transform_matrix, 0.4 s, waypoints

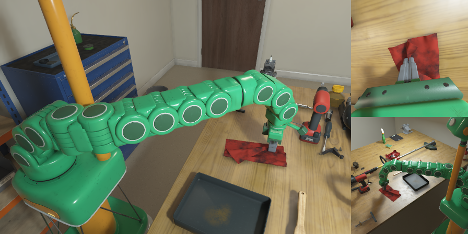R -395 714 786, -8 3 -100, 100 2 -8, 2. Camera 376 672 1460, -73 -36 -58, -41 91 -6
matrix: -0.021 0.997 -0.080 -0.395 0.999 0.024 0.031 0.714 0.033 -0.080 -0.996 0.786; gripper: 0.002

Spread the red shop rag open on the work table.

matrix: -0.067 0.992 -0.104 -0.409 0.997 0.071 0.036 0.715 0.043 -0.101 -0.994 0.786; gripper: 0.004
